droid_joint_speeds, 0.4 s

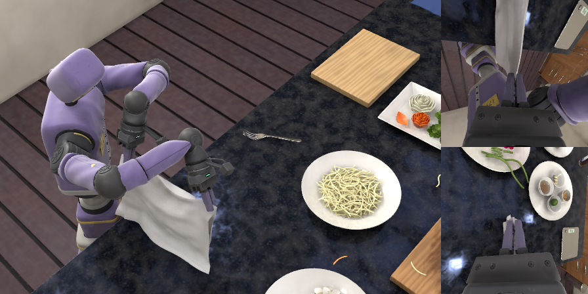R joints 133 46 -121 89 -103 101 62, 422 -320 236, 21 -61 -76, -55 -72 42, 2. L joints 104 -4 -67 97 113 -86 70, 194 -147 234, -26 -35 -90, -54 -72 44, 2. Torso joints 397. Camera 503 -1168 1440, -3 66 -75, 100 -3 -6

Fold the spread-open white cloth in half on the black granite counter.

[-0.50, -0.42, 0.07, -0.28, -0.03, -0.32, 0.40, 1.00, -0.34, 0.50, -0.25, 0.38, -0.26, -0.03, -0.27, 1.00, 0.000]
